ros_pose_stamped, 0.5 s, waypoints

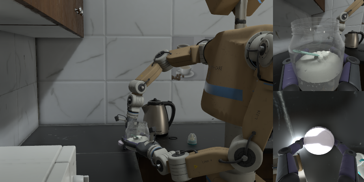R 390 -486 17, 21 -4 -98, -20 -98 0, 72, tips 0 -44 146, 0 45 146. L 381 -122 160, 42 -90 14, -91 -42 0, 58, tips 0 41 144, 0 -35 145. Camera 473 1042 485, -9 -99 -12, -100 9 0
right_pose: {position: {x: 0.3903, y: -0.4860, z: 0.0171}, orientation: {x: 0.989, y: -0.099, z: 0.105, w: 0.010}}
right_gripper: {position: 0.0722}
right_thumb: {thumb_x: 0.0000, thumb_y: -0.0436, thumb_z: 0.1457}
right_index: {index_x: 0.0000, index_y: 0.0452, index_z: 0.1464}
left_pose: {position: {x: 0.3805, y: -0.1223, z: 0.1598}, orientation: {x: 0.552, y: -0.351, z: 0.638, w: 0.406}}
left_gripper: {position: 0.0585}
left_thumb: {thumb_x: 0.0000, thumb_y: 0.0405, thumb_z: 0.1442}
left_index: {index_x: 0.0000, index_y: -0.0345, index_z: 0.1447}

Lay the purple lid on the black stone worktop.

right_pose: {position: {x: 0.3913, y: -0.4838, z: 0.0182}, orientation: {x: 0.989, y: -0.099, z: 0.105, w: 0.010}}
right_gripper: {position: 0.0572}
right_thumb: {thumb_x: 0.0000, thumb_y: -0.0089, thumb_z: 0.1372}
right_index: {index_x: 0.0000, index_y: -0.0030, index_z: 0.1315}
left_pose: {position: {x: 0.3817, y: -0.1234, z: 0.1583}, orientation: {x: 0.552, y: -0.352, z: 0.638, w: 0.406}}
left_gripper: {position: 0.0436}
left_thumb: {thumb_x: 0.0000, thumb_y: 0.0061, thumb_z: 0.1353}
left_index: {index_x: 0.0000, index_y: 0.0092, index_z: 0.1279}
